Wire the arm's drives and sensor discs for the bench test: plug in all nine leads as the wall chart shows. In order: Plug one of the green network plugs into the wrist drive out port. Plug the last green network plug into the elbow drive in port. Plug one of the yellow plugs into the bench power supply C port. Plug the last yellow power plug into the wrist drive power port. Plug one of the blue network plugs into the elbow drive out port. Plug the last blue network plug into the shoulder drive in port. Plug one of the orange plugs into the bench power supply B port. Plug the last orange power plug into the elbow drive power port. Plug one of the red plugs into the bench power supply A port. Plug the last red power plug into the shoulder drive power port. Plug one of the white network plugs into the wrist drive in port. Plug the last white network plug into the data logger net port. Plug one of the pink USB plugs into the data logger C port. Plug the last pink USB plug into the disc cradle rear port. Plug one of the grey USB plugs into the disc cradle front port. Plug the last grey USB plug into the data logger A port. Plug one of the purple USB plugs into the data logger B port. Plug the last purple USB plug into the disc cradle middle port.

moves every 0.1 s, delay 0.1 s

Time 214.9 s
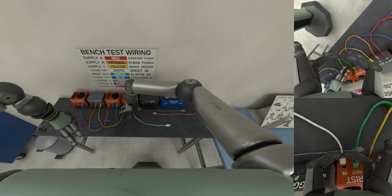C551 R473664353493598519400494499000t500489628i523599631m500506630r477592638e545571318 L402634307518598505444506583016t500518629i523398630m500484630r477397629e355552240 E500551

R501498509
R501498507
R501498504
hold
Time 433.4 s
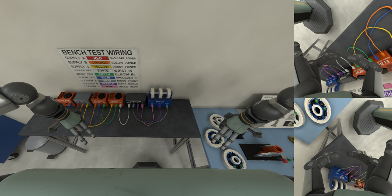C551 R601632302482598506442494419016t500483629i523603629m500516630r477601631e646552233 L410634308518598505440507580015t500517629i523397629m500484631r477400631e355550248 E500551

L484497494500504501500
L494499497
hold
hold
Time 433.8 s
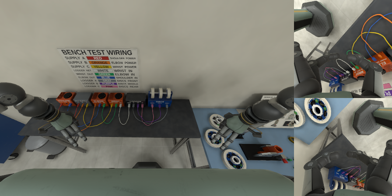C551 R601632302482598506442494419016t500483629i523603629m500516630r477601630e646552233 L404633306518598505445506583015t500517629i523397629m500484631r477400631e354551241 E500551

L500499499
hold
hold
L501500499
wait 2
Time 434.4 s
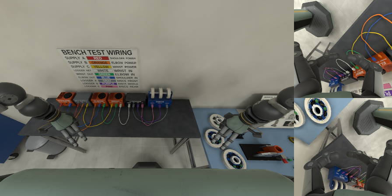C551 R601632302482598506442494419016t500483629i523603629m500516630r477601630e646552233 L404633306518598505444506583015t500517629i523397629m500484631r477400631e354551241 E500551

hold
L500499499
hold
hold
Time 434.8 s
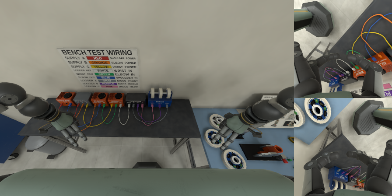C551 R601632302482598506442494419016t500483629i523603629m500516630r477601630e646552233 L404633306518598504444506583015t500517629i523397629m500484631r477400631e354551241 E500551

hold
hold
hold
hold
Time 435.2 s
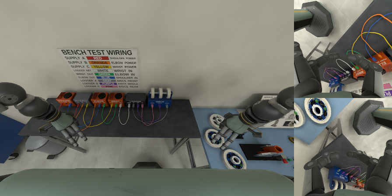C551 R601632302482598506442494419016t500483629i523603629m500516630r477601631e646552233 L404633306518598504444506583015t500517629i523397629m500484631r477400631e354551241 E500551

done
